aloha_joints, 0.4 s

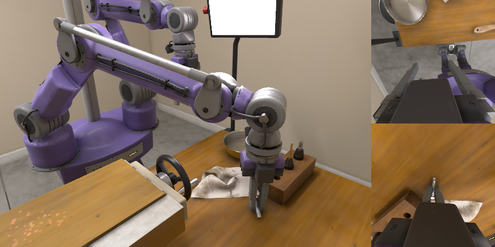R joints -24 44 99 -4 81 71, 549 91 12, 0 0 -100, -72 -70 0, 8. L joints 7 -34 88 1 80 -7, 199 205 165, 0 0 -100, 0 -100 0, 80. Torso joints 241. Camera 749 -278 420, -69 59 -43, 67 74 -6
[0.128, -0.601, 1.542, 0.022, 1.404, -0.130, 1.00, -0.426, 0.760, 1.726, -0.070, 1.419, 1.231, 0.10, 0.241]

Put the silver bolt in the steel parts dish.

[0.129, -0.602, 1.541, 0.022, 1.404, -0.131, 1.00, -0.448, 0.655, 1.693, -0.052, 1.394, 1.051, 0.00, 0.241]
